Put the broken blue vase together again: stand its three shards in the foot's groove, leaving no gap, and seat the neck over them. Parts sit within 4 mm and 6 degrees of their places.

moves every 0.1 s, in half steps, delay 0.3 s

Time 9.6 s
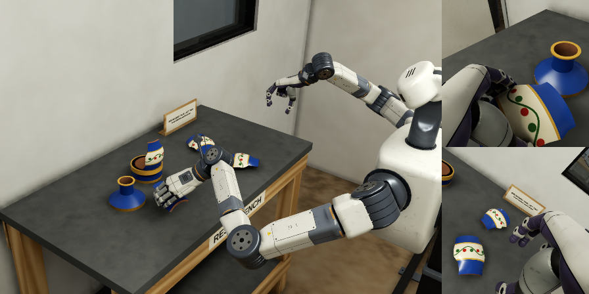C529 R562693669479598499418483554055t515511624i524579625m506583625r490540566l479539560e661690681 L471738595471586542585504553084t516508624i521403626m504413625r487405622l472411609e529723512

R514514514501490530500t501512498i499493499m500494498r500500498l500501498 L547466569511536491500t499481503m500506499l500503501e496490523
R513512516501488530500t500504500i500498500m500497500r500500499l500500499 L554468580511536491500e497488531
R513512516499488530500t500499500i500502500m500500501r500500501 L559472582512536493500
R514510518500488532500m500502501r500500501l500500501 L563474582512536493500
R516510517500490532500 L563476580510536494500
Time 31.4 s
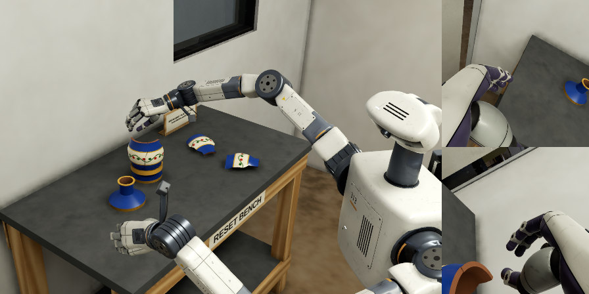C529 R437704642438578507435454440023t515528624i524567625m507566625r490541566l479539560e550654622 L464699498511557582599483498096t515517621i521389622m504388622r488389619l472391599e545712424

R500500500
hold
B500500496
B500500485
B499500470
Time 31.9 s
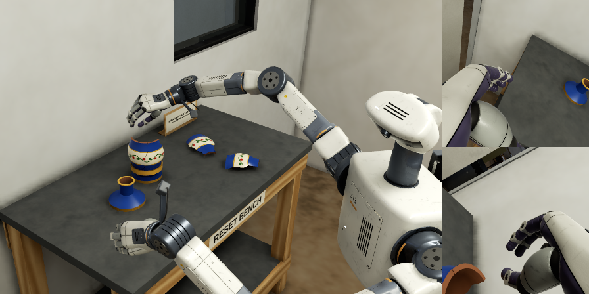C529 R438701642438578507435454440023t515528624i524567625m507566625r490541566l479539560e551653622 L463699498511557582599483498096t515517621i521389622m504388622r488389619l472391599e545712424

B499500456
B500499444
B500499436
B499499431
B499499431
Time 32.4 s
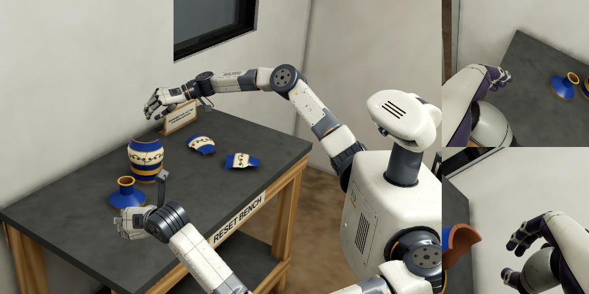C529 R453701661439578513429454447023t515528624i524567625m507566625r490541566l479539560e562652628 L464699515519557580598483488096t515517621i521389622m504388622r488389619l472391599e539712431

B499499434
B499499442
B500499450
B500500465
B500500480
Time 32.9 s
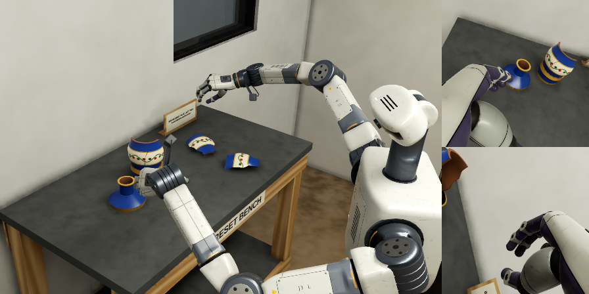C529 R499701701444578528418453467024t515528624i524567625m507566625r490541566l479539560e595653641 L472699557539557572592483463096t515517621i521389622m504388622r488389619l472391599e523712457

hold
hold
hold
hold
hold
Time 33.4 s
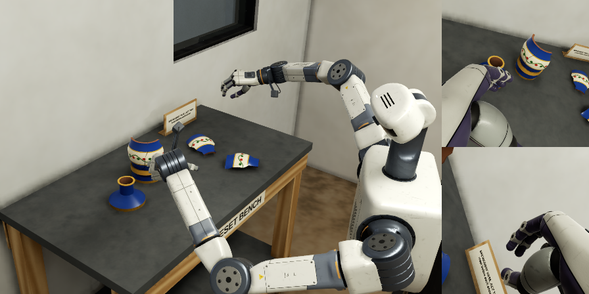C529 R518701713447578533415453475024t515528624i524567625m507566625r490541566l479539560e611653644 L477699572546557569588483455096t515517621i521389622m504388622r488389619l472391599e518712470

hold
hold
hold
Rt500499501i500502501
Rt500487502i500516501m500508501r500500503
Rt499466500i499533498m500526500r499505523l501498509
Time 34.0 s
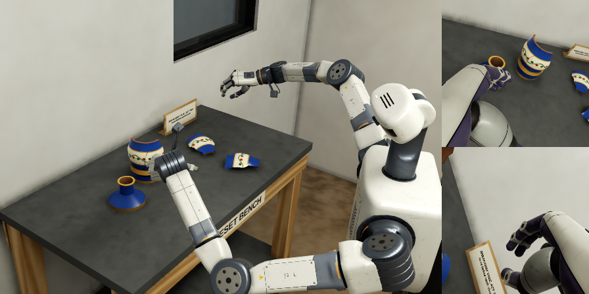C529 R517701712447578533415454475024t515528624i524567625m507566625r490541566l479539560e611653644 L477699571546557569588483455096t515517621i521389622m504388622r488389619l472391599e518712469

Rt499450491i498548489m498550492r495534545l497514536
Rt499452482i497543484m497553483r494575539l493553543
Rt499468482r495577517l489582516
Rt500485489i499515490r501556494l493568491
Rt502495495m500506496r503523491
Rt502498497r503510494l501510490
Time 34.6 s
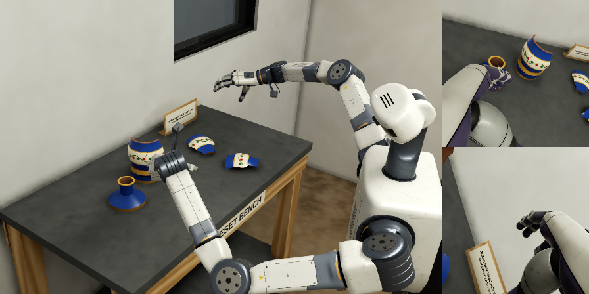C529 R517701712447578533415454475096t514479619i522615617m505613619r485572612l476553597e611653644 L477699571546557569588483455096t515517621i521389622m504388622r488389619l472391599e518712469

Rl501505495 Li501500500
Lt500499500i501501500m501501500r500505501
Rl499502498 Lt500498501i502503501m501503501r499528500l501516507
Rl500501498 Lt500496502i502504502m502504502r501562481l504549504
Lt500496502i502504502m502504503r502562455l507567479
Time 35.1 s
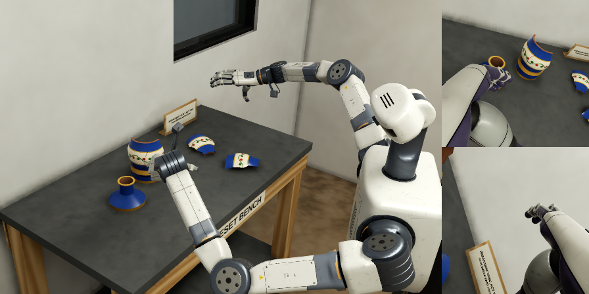C529 R517701712447578533415454475096t515464606i521630607m504630608r487630605l470623586e611653644 L477699571546557569588483455096t515517621i521389622m504388622r488389619l472391599e518712469

Lr502538449l506550456
Ll503520459
Lm500501500l501502481
Ll501500497
Lr500500498l500500498
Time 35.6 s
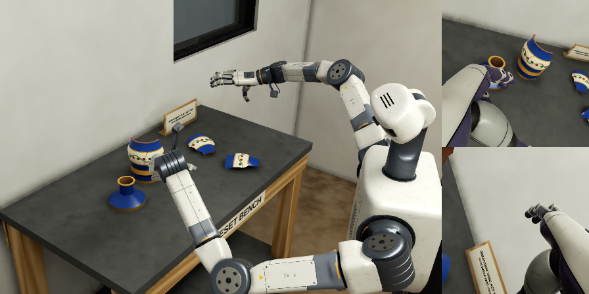C529 R517701712447578533415454475096t515464606i521630607m504630608r487630605l470623586e611653644 L477699571546557569588483455096t515513623i524394624m506393625r489459579l478459582e518712469

Ll500500498
hold
Ll500500498
hold
hold
hold
hold
hold
hold
hold
hold
Rl499502497
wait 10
R515504494496508501500t500502502i500497502m500498502r500498502l501498502 L494500500500502504500t500496501i500503501m500503500
R531510485492518501500t500509509i500487510m500488510r500489510l502488511 L489498500500504511500t500483501i500517501m500512500
R543516474486528503500t500512510m500488510r500489510l502488511 L485496495500506515500t500484501i500516501m500512500
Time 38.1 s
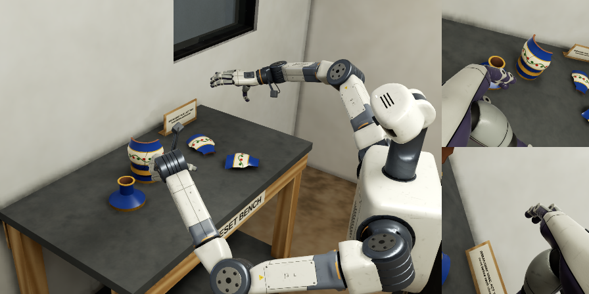C529 R517701712447578533415454475096t515464606i521630607m504630608r487630605l470623586e611653644 L477699571546557569588483455096t515512623i524394624m506394625r490460566l478461559e518712469

R547518466484534504500t500510508i500488509m500487509r500488509l500494505 L485496489499508520500t500487500i500513500m500512500
R544524461482534503500t500508505i500495504m500494504l499498501 L477498479499508520500t500488500i500512500m500512500
R541526462482534503500i500496503m500495503r500493504 L470498469499508520500t500487500i500513500m500512500
R537528464482536503500t500504502i500496503m500496503 L466498460499508520500t500492500i500506500m500512500
R531526464484536502500t500504502i500496502 L468496457498508522500t500496500i500505500m500505500
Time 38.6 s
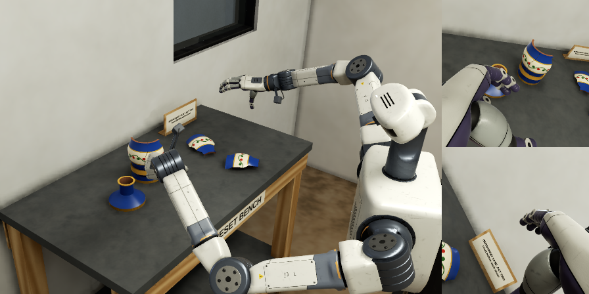C529 R526705707453580536413450497096t515475616i521616618m504616619r487618616l472608599e625648643 L474699570542562566587493451069t515495624i524412625m506408625r490460566l478461559e518711469

R524526464484534502500t500499499i500495502m500497501e566570508 L466496449498508522500t500498500i500502500m500505500
R518526465484534502500t500496498i500499500m500499500 L463496440499510520500t500499500m500501500l501500500
R513526467484536502500t500501500 L460498432499510520500t500493499i500504499m500504499r500500499l501500499
R507526465482536503500t500507503i500498501m500499501 L460500428499508520500t500498500i500501500m500501500r501500500l501500500
R506526467482536503500t500513504i500495502m500497501 L461498425499508520500t500492499i500504500m500504499r500500499l500500499
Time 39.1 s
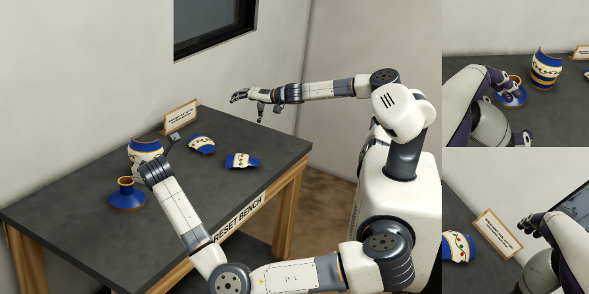C529 R535712698462585536419450531096t515481619i521610622m504611623r487612619l472606601e646659644 L465698559534570563583509445046t515484624i524423625m506421625r490460566l478461559e517710463

R505526470484536502500t500501500i500499500m500499500 L460496421499508520500t500503501i500498501m500500501r500500501l500500501
R504526473484538502500t500497499i500503499m500501499l500501499 L456494418498510522500t500503500
R500526472484536502500 L456498418497510520500
R497528471482536503500m500502500l500504498 L456500418499508520500
R497528471482536503500l499505497 L457502420499508520500
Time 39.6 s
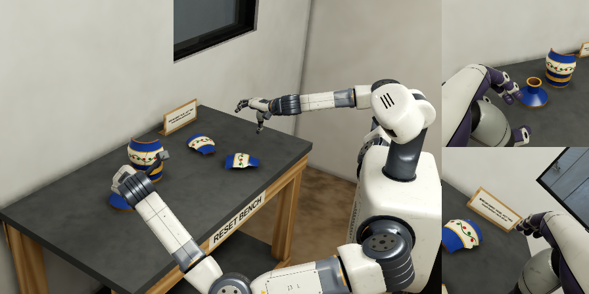C529 R537719689470589534436455562096t515487621i521608622m504609623r487612619l472606601e648669646 L455698540526576560576523439040t515480624i524425625m506424625r490460565l479461559e516709454

R494528470482536503500 L459500419500508522500
R491526473484536502500 L463496424500510522500
R490526476484536502500 L465498430499508520500
R492524480484536502500 L468502437497508520500
R493524481482536503500 L470506441497508520500
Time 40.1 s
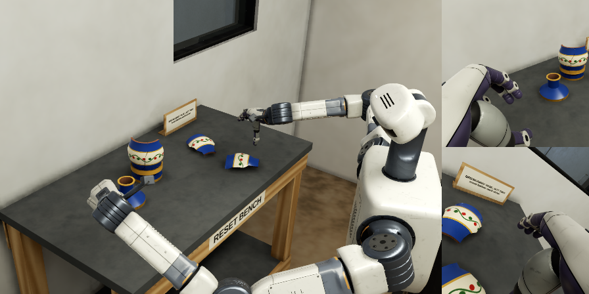C529 R537726682477593528461465585096t515483620i521611621m504612623r487612619l472609599e642679648 L443698519516580558565535433044t515483624i524424626m506423626r490460566l479461560e516707446

R491524484482536503500 L471504445499508520500
R492524486481536501500 L476504451499508520500
R491522489483536500500 L480504461498508522500
R492518490486530502500 L484506472499508520500
R493518492488526503500 L487506479499508518500
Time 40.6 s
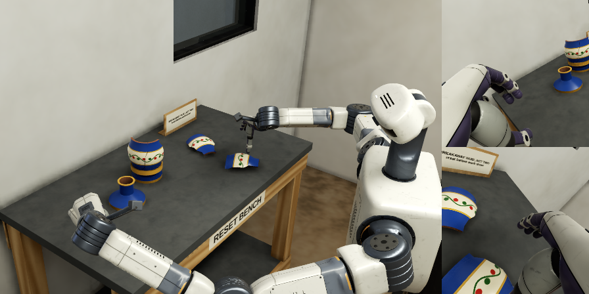C529 R535732676482596519492479597096t515483620i521611621m504612623r487612619l472609599e630693650 L435698503506583556553545428044t515483624i524424626m506423626r490460566l479461560e516703442

R496518495494516500500 L492508486499506513500
R497518497 L495506493499504509500
R498512501500502500500 L497506497
hold
hold
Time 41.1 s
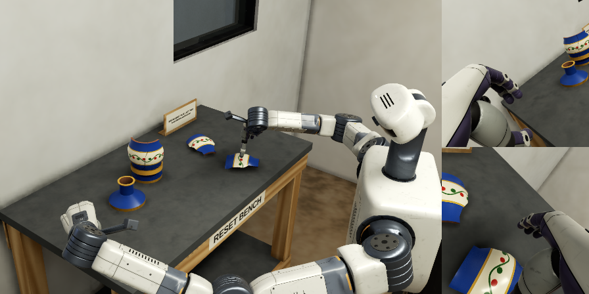C529 R533737674484598513513489599096t515483620i521611621m504612623r487612619l472609599e621702648 L431700497497583555540552424044t515483624i524424626m506423626r490460566l479461560e515701441

hold
R502524499500498500500
R504548500
R504558500498498501500
R502552499
R499542498500500500500
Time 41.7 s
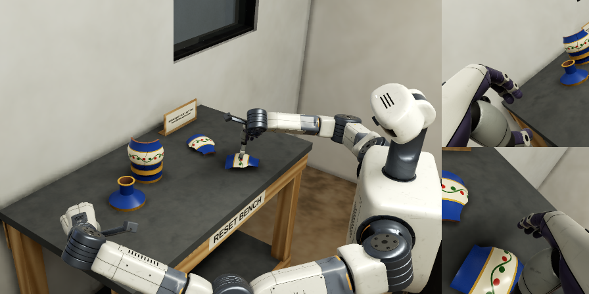C529 R533740674484598513514489598096t515483620i521611621m504612623r487612619l472609599e620703648 L431701497497583555540552424044t515483624i524424626m506423626r490460566l479461560e515701441

R497536499 L499500498
R498526501
R501520502
R503512501
R500508500
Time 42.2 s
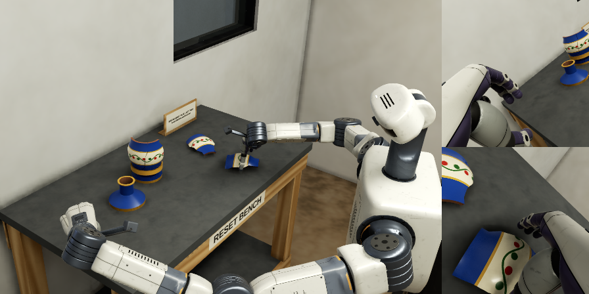C529 R533752674484598512513490599096t515483620i521611621m504612623r487612619l472609599e621705648 L431701497497583555540552424044t515483624i524424626m506423626r490460566l479461560e515701441

hold
hold
R500500500
Rt500503502i500494503m500494502r500495503l500492505
hold
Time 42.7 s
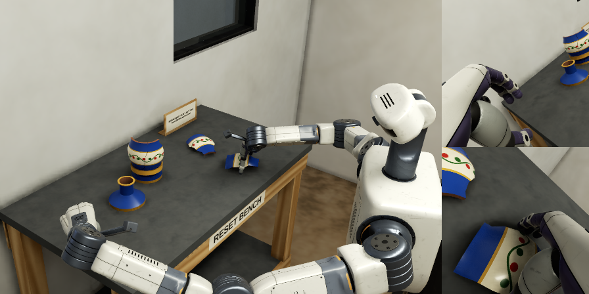C529 R533755674484598512513490599096t515483620i521611621m504612623r487612619l472609599e621706647 L431701497497583555540552424044t515483624i524424626m506423626r490460566l479461560e515700441

Rt500504502i500494503m500495502r500495502
Rt500504502i500495502m500496501r500494501l500499501
Rt500504502i500496501m500497501
Rt500505502i500495500m500494500r500495500
Rt500506502i500495500m500495500r500495500l501496502
Ri500495500m500495500r500496500l500496502
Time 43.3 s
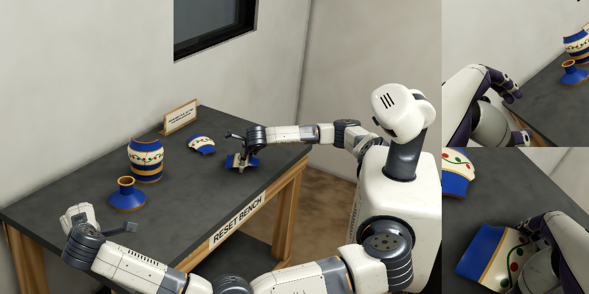C529 R533755674484598512513490599096t515485622i521604625m504605625r488606621l472602604e621706647 L431701497497583555540552424044t515483624i524424626m506423626r490460566l479461560e515700441

Rt500505501i500494500m500495500r500495500l500496502
Rt499505501i500495500m500495500r500495500l500496502
Rt499503501i500495500m500495500r500495500l500495502
Rt499504501i500495500m500495500r500499500
Ri500495500m500495500r500501500l500496501
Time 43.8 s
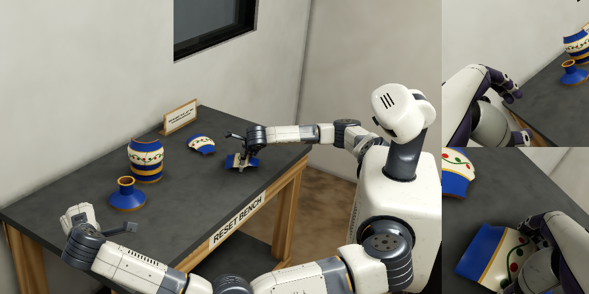C529 R533755674484598512513490599093t516489623i521596625m504598625r488598622l472597606e621706647 L431701497497583555540552424044t515483624i524424626m506423626r490460566l479461560e515700441

Rt500507502i500499500m499500500r500499500l500497501
Rt500515503i500497500m500499500
Rt500522504i500494501m500498500r500498500
Rt500522504i500492501m500496500r500497500
R501502502t500521503i500490501m500494500l500499500
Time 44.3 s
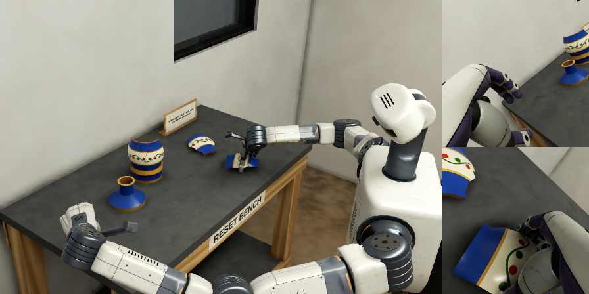C529 R533755674484598512513490599087t515489623i521590625m504593625r487596622l472590609e621706647 L431701497497583555540552424044t515483624i524424626m506423626r490460566l479461560e515700441

hold
R501500502t499520502r500496501
R501496502
R500494500
R499490498
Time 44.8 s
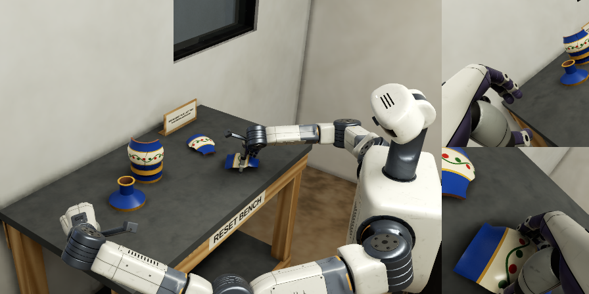C529 R533755674484598512513490599084t516492624i521590625m504593625r487595621l472588609e621706647 L431701497497583555540552424044t515483624i524424626m506423626r490460566l479461560e515700441

R502484499
R502478499
R503472501
R500474500
hold
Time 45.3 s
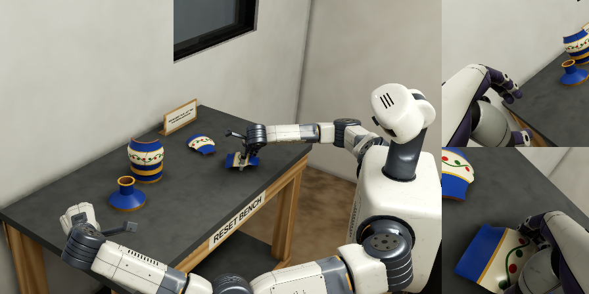C529 R533753674484598512513490599083t516493624i521590625m504593625r487594622l472588609e621705648 L431701497497583555540552424044t515483624i524424626m506423626r490460566l479461560e515700441

hold
hold
R497488497
R492476490 L499500498501500502500
R481464473 L501500497
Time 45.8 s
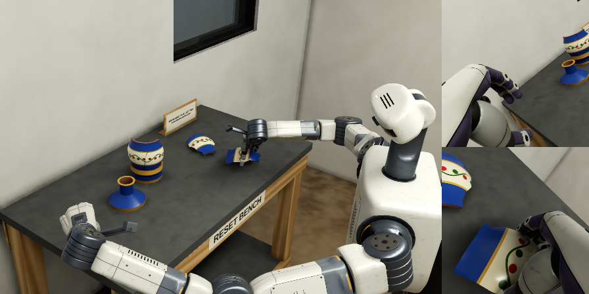C529 R534748674484598512513490599083t516493624i521590625m504593625r487594622l472588609e622704648 L431701497497583555540552424044t515483624i524424626m506423626r490460566l479461560e515700441

R469462454496496501500t498518503i499490500m501495500r501498500 L500500496503500503500
R456464438488488507500 L500500496
R447470427482478514500 L500502496503502501500
R443478417478476515500 L501502497503502501500
R440486410478476515500
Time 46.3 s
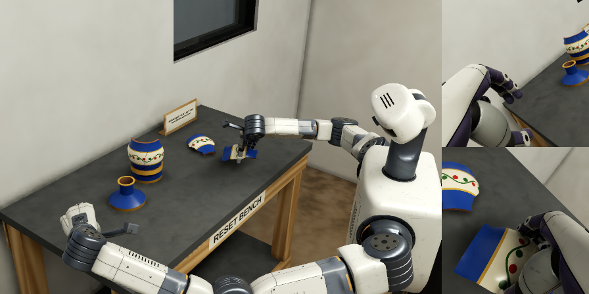C529 R529741667483598510511492599083t515493624i521589625m504592625r487595622l472589609e618705648 L431700496495582556539554425044t515483624i524424626m506423626r490460566l479461560e515701441

R436490410478478515500 L500502500501500504500
R433494408480478515500
R431494409481480512500 L499502498503500501500
R430496407483480511500t501519503 L499500498503500501500
R430498407483480511500
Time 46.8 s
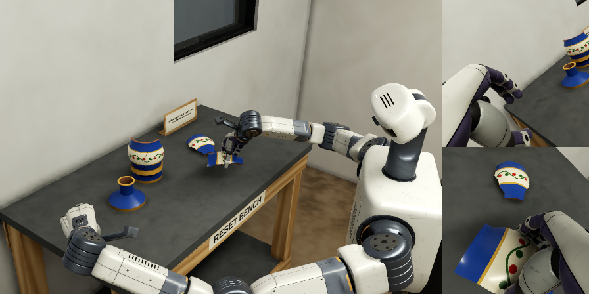C529 R513737645471595488491510599083t514492624i521589625m504592625r488595622l472589609e610709645 L431701496494581558537556426044t515483624i524424626m506423626r490460566l479461560e516702441

R434498406483482511500
R439498402483484511500 L500500500503500501500
R440498399483484511500e446528461 L502502499
R438502400486482512500e447528459 L501502497503502501500
R438502404486484512500e448526456 L501502497
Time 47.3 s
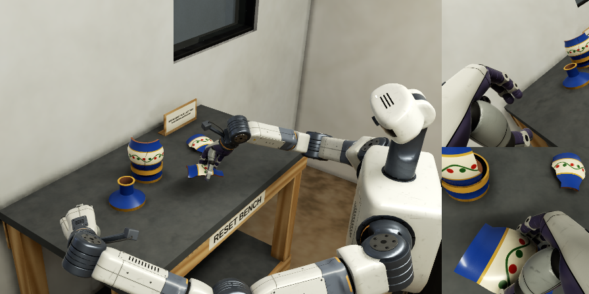C529 R495736620465588468473523593083t515493624i521589625m505592625r488595622l472589609e595715639 L431701496494581559537557426044t515483624i524424626m506423626r490460566l479461560e516703440

R436504405485484510500 L502502499501500502500
R437504407485484510500 L502500499501500502500
R440502405485484510500 L500500500
R441500403485484510500 L500500500503500501500
R438498400485484510500e449514443
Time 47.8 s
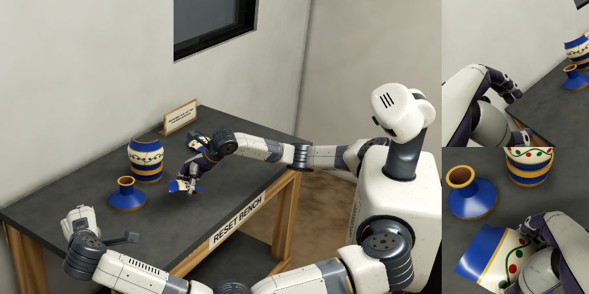C529 R479736595463579451457532584083t515493624i521589625m505592625r488595622l472589609e581721628 L431701496493580560536558427044t515483624i524424626m506423626r490460566l479461560e516704440

R436502399485484510500e449514437 L502502499501500502500
R437500398486484512500e452510435 L502500499501500502500
R439496397486484512500e455504436
R444492398484482513500e457500435 L499500498503500501500
R445490395483482511500e458496433 L500500500
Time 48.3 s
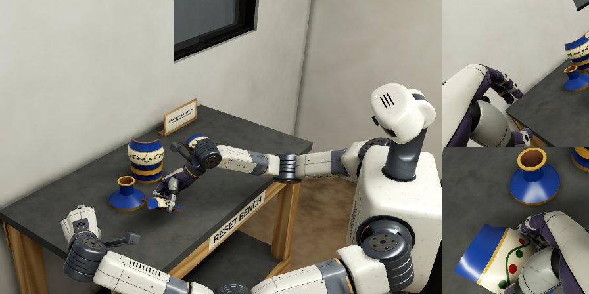C529 R463736569465569436442538572083t515493624i521589625m505592625r488595622l472589609e567724614 L431702496492579561535559427044t515483624i524424626m506423626r490460566l479461560e517705440

R446488392483482511500e458484439 L500500500503502501500
R449486394483482511500e459474445
R452484396482482514500 L502500499501500504500
R453478400482482514500 L502500499501500504500
R460472400480480515500t501518503r500497500
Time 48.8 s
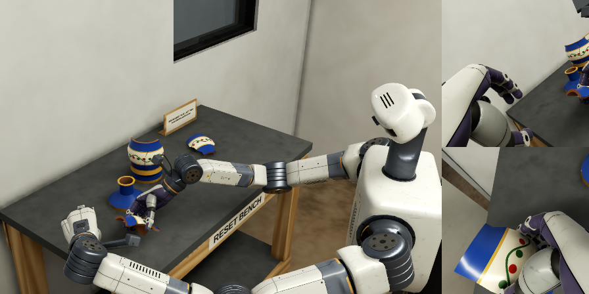C529 R449734541471555422428541556083t515493624i521589625m505592625r488595622l472589609e556723598 L431702496492578562534561428044t515483624i524424626m506423626r490460566l479461560e517705440

R466464399480478515500 L500502500503500501500
R475462411480480515500m499496500l500499501e474468441 L499502498503500501500
R482464429483484511500e479464459 L501502497
R490470452487488510500e482468477
R494478470491490506500m500496500r501497500l501500500e490476485 L502500499501500502500
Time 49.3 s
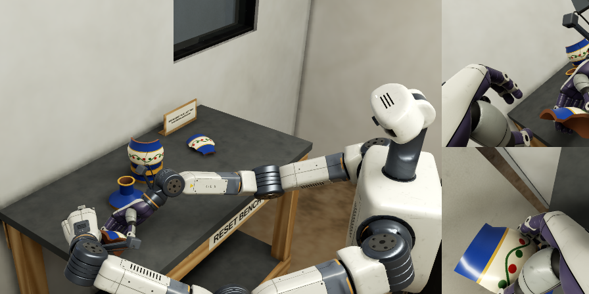C529 R439727515481538409415539534083t516493624i521589625m505592625r487594622l472589609e547717581 L431702495490577563532563429044t515483624i524424626m506423626r490460566l479461560e517706440

R498488484495494504500e493486494
hold
hold
Rt499518503
hold
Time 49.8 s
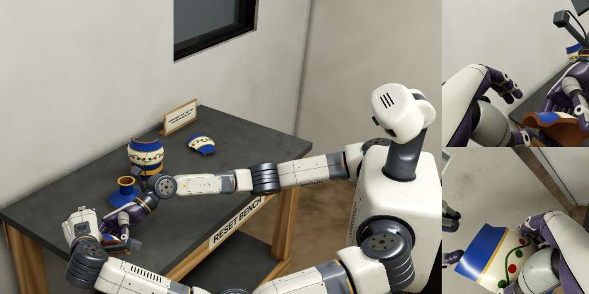C529 R438721504487529405410537523083t516493624i520589625m504592625r487594621l472589609e543710574 L432702495490576564532564430044t515483624i524424626m506423626r490460566l479461560e517707439

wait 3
L502500499
Le499496492
hold
hold
Rt499517502l499500500
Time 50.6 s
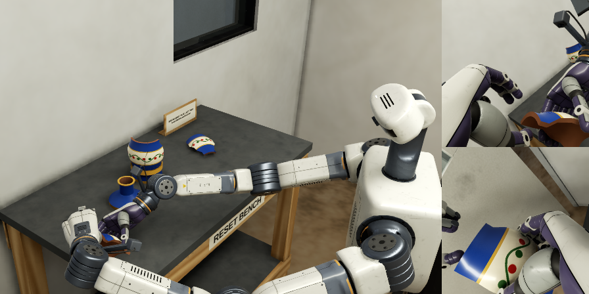C529 R437721505487529405410536523083t516492624i520589625m504592625r487594621l472589609e543710574 L432702495490576564532564430044t515483624i524424626m506423626r490460566l479461560e517707439

B499500498
B500500493
L502498499 B501500485
B500501476
B500501468
B500501461
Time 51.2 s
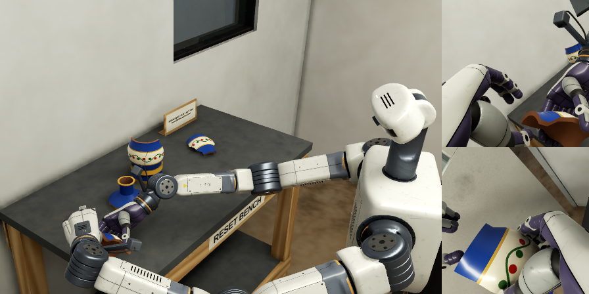C529 R438720506486529405410536524082t515493624i520589625m504591625r487594621l472588610e544710575 L432702496490576564531564429044t515483624i524424626m506423626r490460566l479461560e517707439

B500501454
B500501447
B500501442
B501502437
B500502431
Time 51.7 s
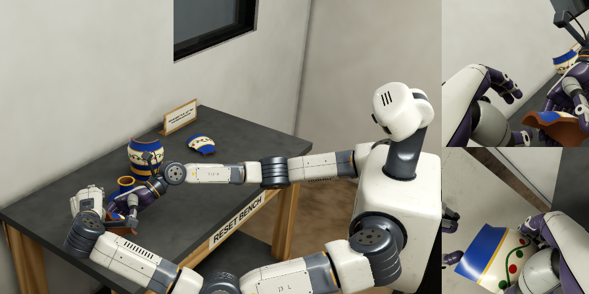C529 R439720530474529408414536536082t515493624i520589625m504591625r487594621l472588610e553710585 L432702522499576565522564426044t515483624i524424626m506423626r490460566l479461560e509707454

B500502427
B501502424
L501500502500500500500 B500502421
L500500500 B499501419
B500502418
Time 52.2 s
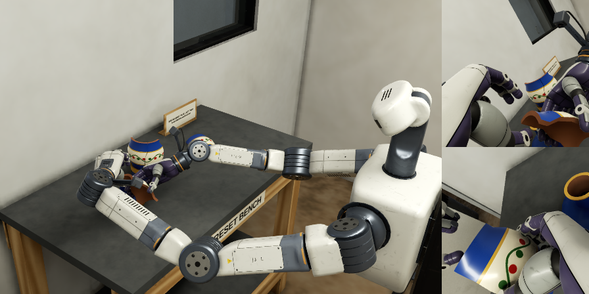C529 R450721576452529417426536556082t515493624i520589625m504591625r487594621l472588610e575710600 L441702569515576563503564423044t515483624i524424626m506423626r490460566l479461560e499707484

B500502419
B499502419
B500501421
B500501423
B499501426
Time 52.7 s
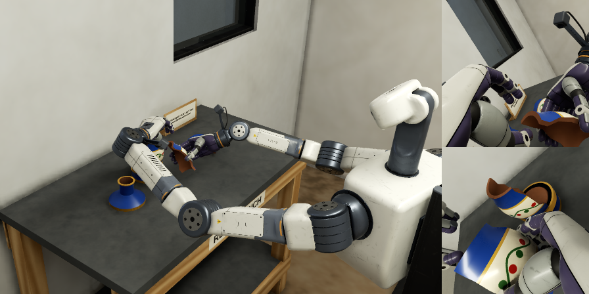C529 R480721626429529436446536576082t515493624i520589625m504591625r487594621l472588610e605710611 L469702622534576555479563426044t515483624i524424626m506423626r490460566l479461560e498707523

B499502429
B499502435
Rt498517503i501491501r500496501l500502499 B499501440
B500500446
B500500452
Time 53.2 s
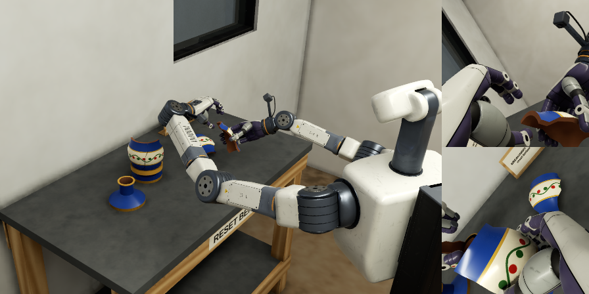C529 R521721662413529459470536588082t515493624i520589625m504591625r487594621l472588610e636710611 L509702662548576543458563435044t515483624i524424626m506423626r490460566l479461560e508707559

Rr500498500 B499501459
B499501466
B500500473
B500500482
Rt500517503r501497500 B500500489
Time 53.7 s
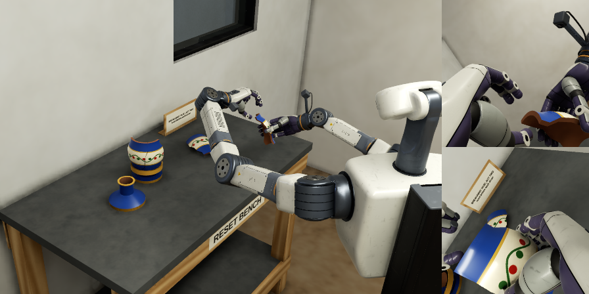C529 R554721680407529477489537592083t514492624i522589625m504591625r487594622l472588610e657710607 L543702682556576533446563445044t515483624i524424626m506423626r490460566l479461560e521707581

hold
hold
hold
hold
hold
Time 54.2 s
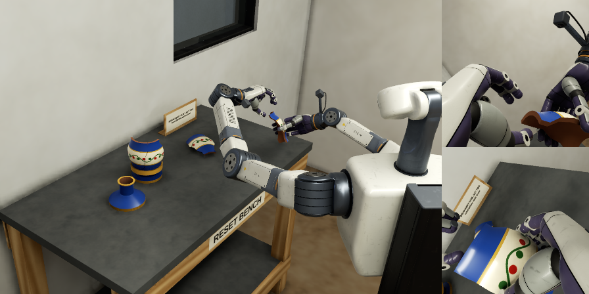C529 R565721684406529483494536593083t514492624i522589625m504591625r487594622l472588610e664710604 L554702686558576529443563448044t515483624i524424626m506423626r490460566l479461560e526707587

Rt501518503i499491501 L515512505502504499500
L530524510501506497500
L536534514
L533534513500502500500
L523528510
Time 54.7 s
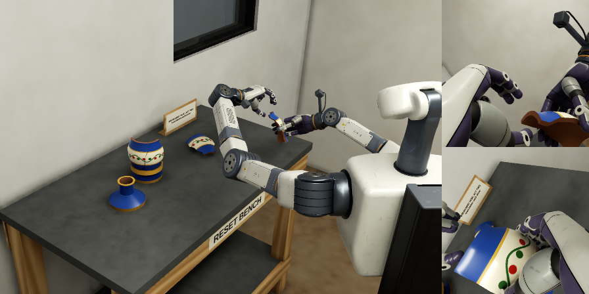C529 R565721683406529483494536593083t515492624i522589626m504591625r487594622l472588610e664710604 L555702686558576529442564449044t515483624i524424626m506423626r490460566l479461560e527707587

L514520507t500495501i500505500m500506500
L506514504
L505508502t500499500i500501499m500501499
Lt500494499i500504499m500503499r500500499l500500499
Lt500499500i500501500m500501500r500499500
